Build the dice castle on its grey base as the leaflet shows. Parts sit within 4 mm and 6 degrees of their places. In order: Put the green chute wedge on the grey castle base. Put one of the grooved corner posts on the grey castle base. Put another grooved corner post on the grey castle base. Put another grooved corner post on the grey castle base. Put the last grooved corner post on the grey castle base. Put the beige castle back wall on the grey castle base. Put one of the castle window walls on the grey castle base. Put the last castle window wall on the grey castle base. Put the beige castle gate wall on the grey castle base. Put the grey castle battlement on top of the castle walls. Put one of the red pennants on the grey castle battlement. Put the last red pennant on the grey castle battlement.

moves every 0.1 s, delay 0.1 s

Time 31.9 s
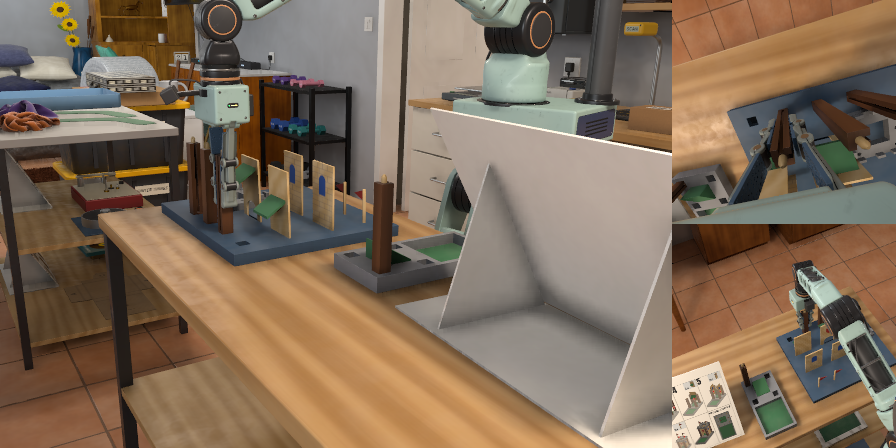C516 R453568522500600501445499584019e526461556

R500488500
R500475500
R500462501
R500454501
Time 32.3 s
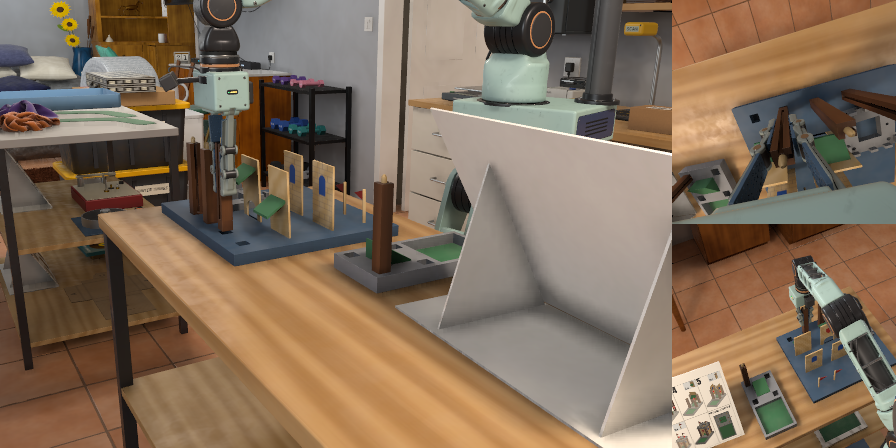C516 R453561522500600501445499584019e527458556

R500448500
R500446501
R501446500
R506449497
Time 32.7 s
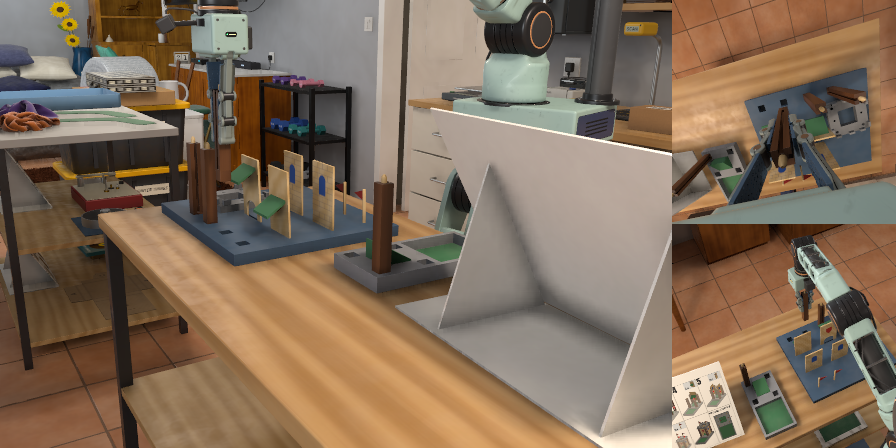C516 R453539522499600501445499584019e531450560

R519457490501500501500
R533470483
R543489479501500502500
R547505478
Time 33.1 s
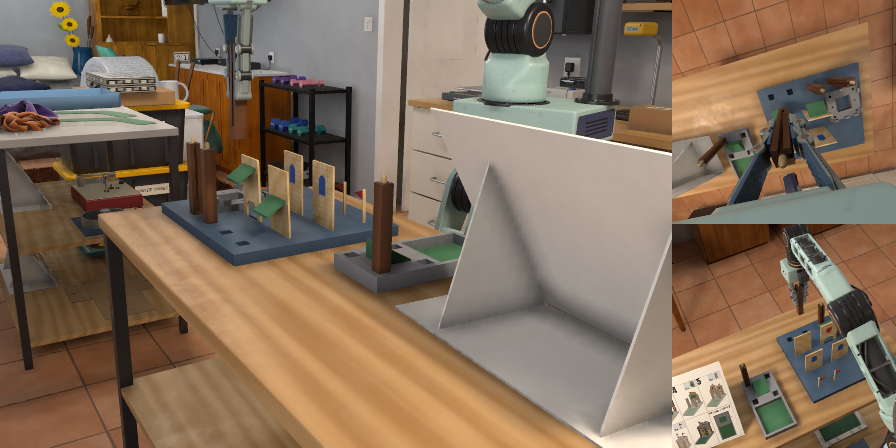C516 R463522517498600501445497584019e539441560

R548515478501501501500e535481491
R546518478501501501500
R545520478
R546521479501500501500
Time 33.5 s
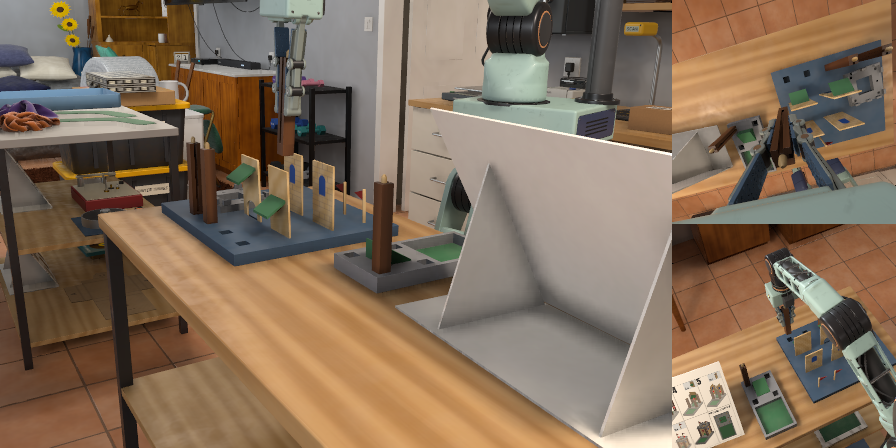C516 R483529508495600503446495584019e554432557

R545520478500500502500
R544519477500501502500
R544519478501501501500
R544520478501500501500
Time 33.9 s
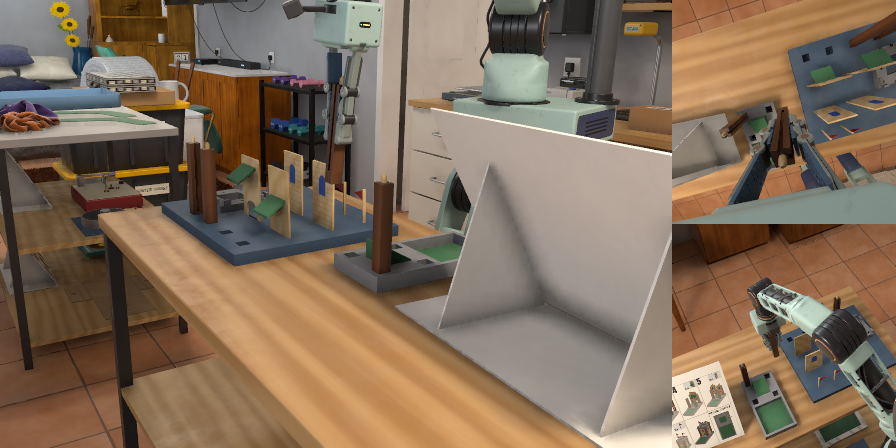C516 R503538499492600503447493585019e564429554

R545522478500500502500
R544523479500500502500
R542522481
R539522482500501501500
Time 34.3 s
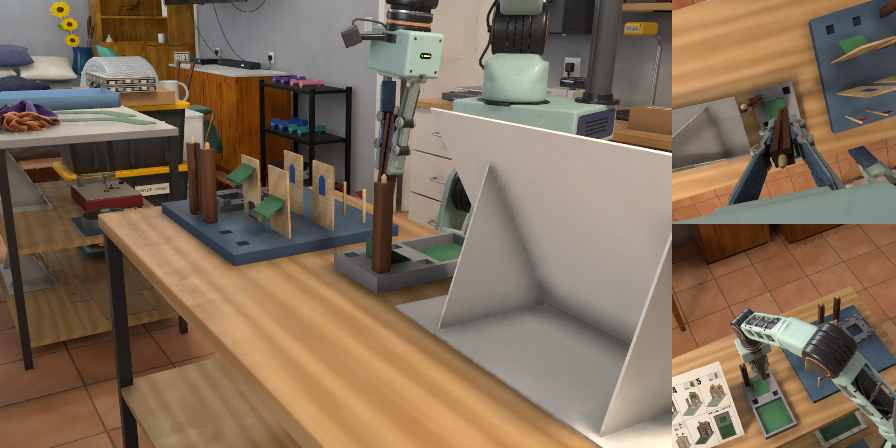C516 R522547490490599504447491585019e574430550

R532522485500501501500
R524522489
R514520493500500500500
R506518496
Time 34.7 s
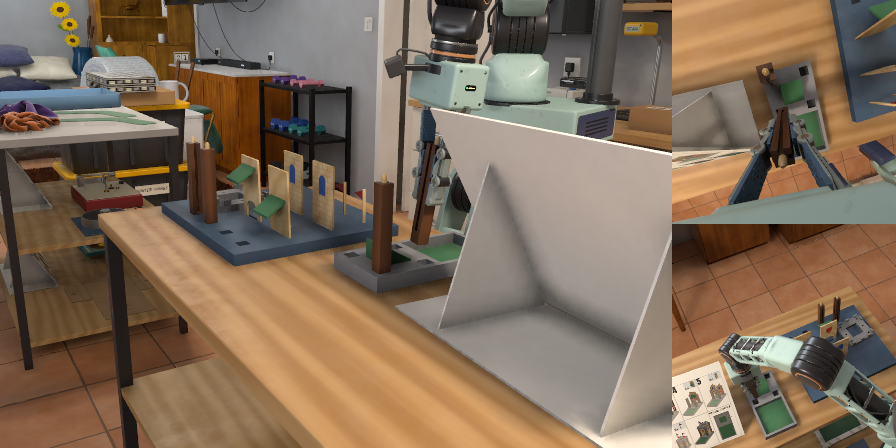C516 R535557485489599505448490585019e580433544

R502510498
R500503500
hold
hold
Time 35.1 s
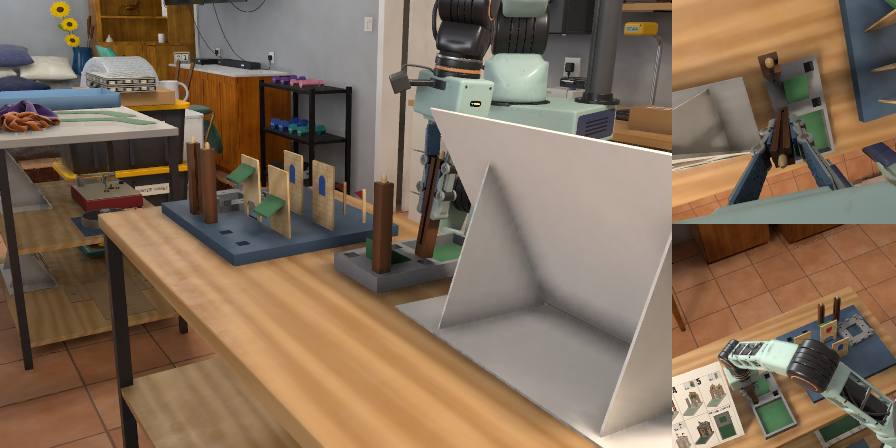C516 R535561484488599505448490585019e580435542

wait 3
R500501500
R501503501499500501500
R501505501
R501505500
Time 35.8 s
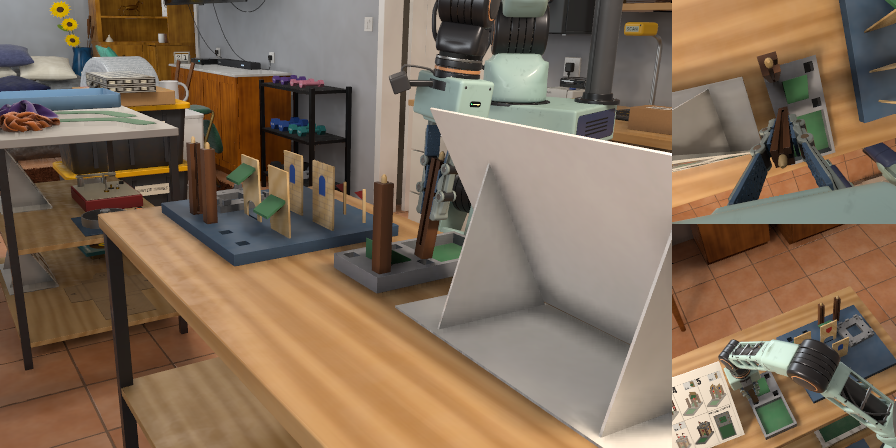C516 R536561484488599504448490585019e580435542

R501505500500499500500
R501503500
R502501500
R503501499
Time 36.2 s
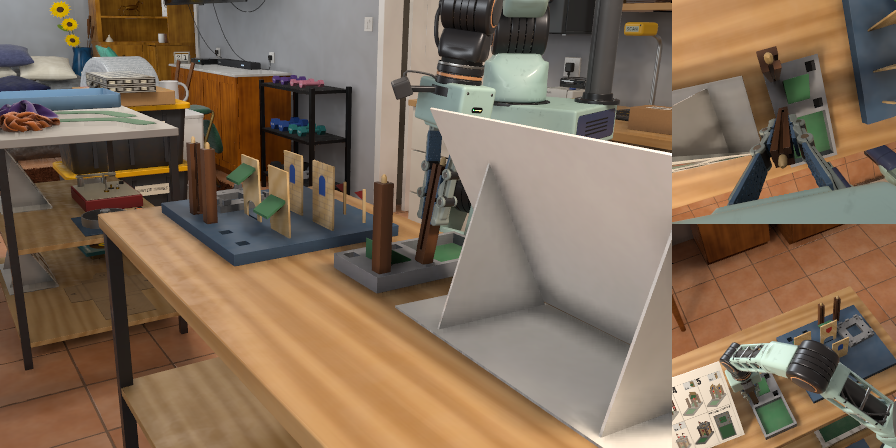C516 R536563484487599504448490585019e581436541

R504501499
R504501499
hold
R502501500499500497500
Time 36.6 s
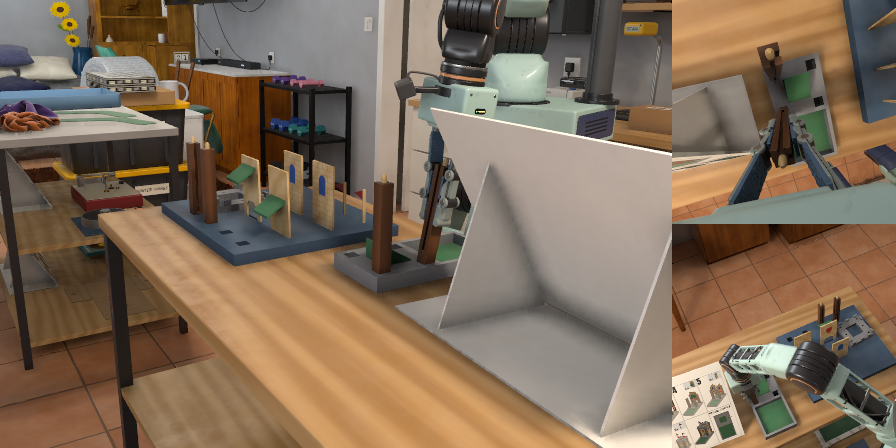C516 R537563484487599504448490585019e582436541

R500502500498500494500
R498503501498500493500
R497504500499500494500
R497504500499500495500
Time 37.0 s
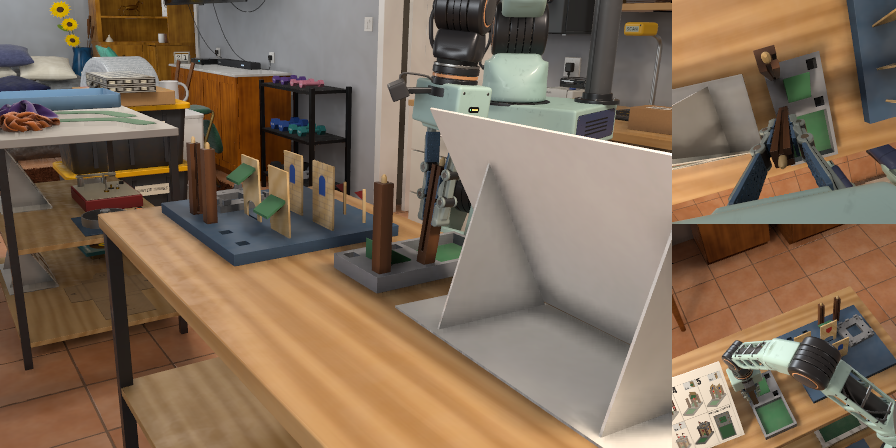C516 R536563484492600502447494585019e578435542

R497503501499500495500
R497504501498500496500
R497505500498500496500
R498505500
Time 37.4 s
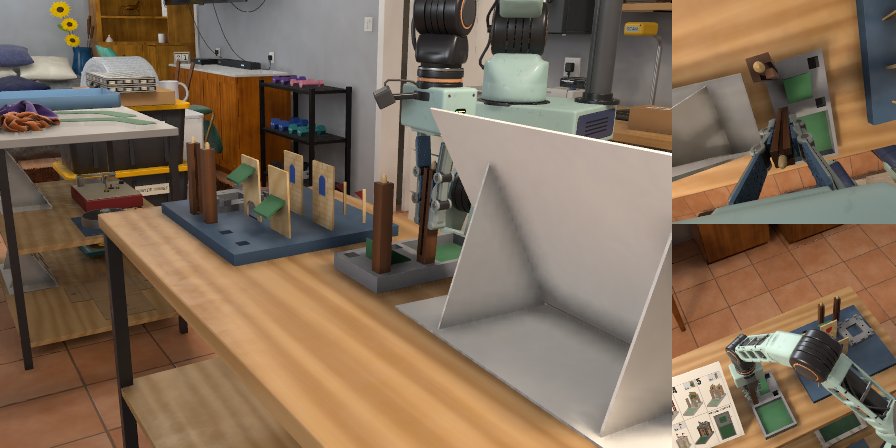C516 R535565485498600501447498585019e573436542

R499505500500500499500
R500505500
R500505500
hold
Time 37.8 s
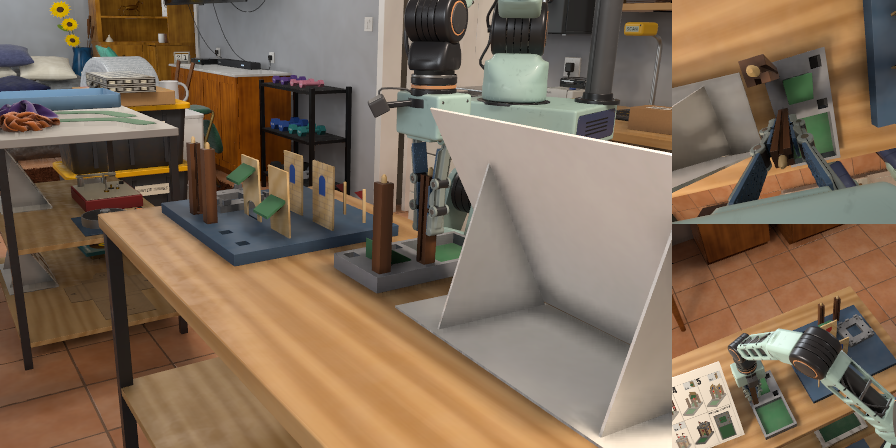C516 R534567485501600500447500585019e570438542

hold
R500502500500500500514
R500502500500500500513
hold
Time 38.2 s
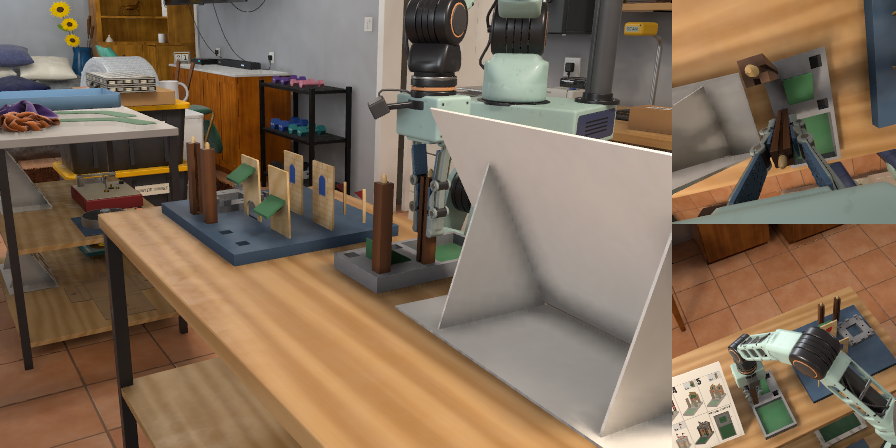C516 R534568485501600500447500585019e570438542

hold
hold
hold
R499488501
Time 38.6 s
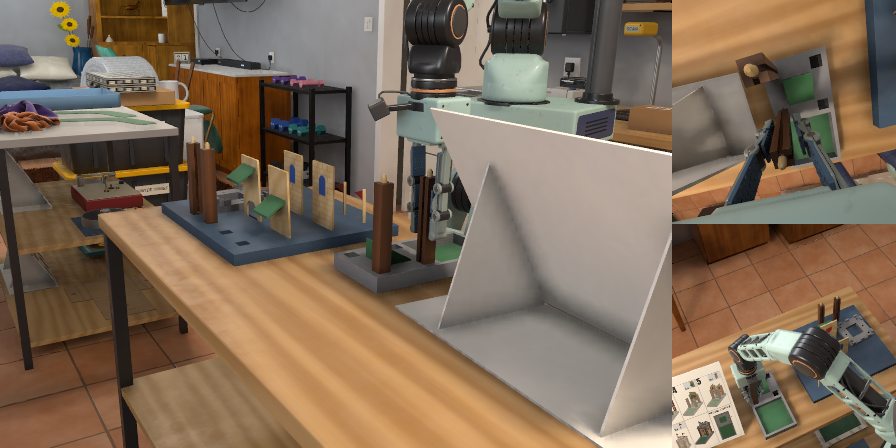C516 R534568485501600500447500585032e570438542

R499475501
R500462501
R500453500500500500505e511482516
R497448501
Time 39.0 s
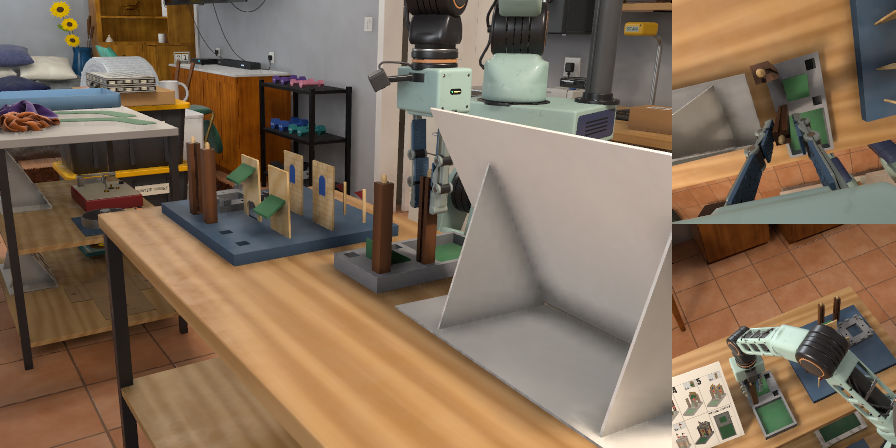C516 R534556485500600500447500585032e572433546

R493450504
R476464514501500500497
R460479523
R453491527
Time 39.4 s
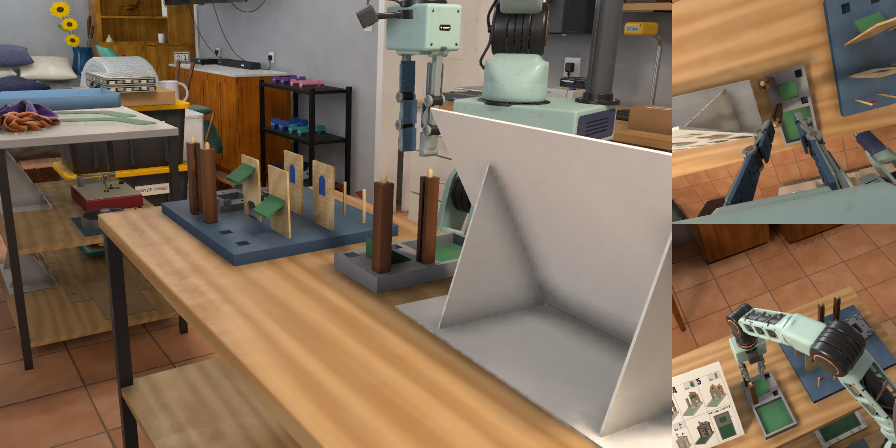C516 R527537489500600500447500585037e574426554

R451495528
R453498528
R451498528
R453499528500499500500
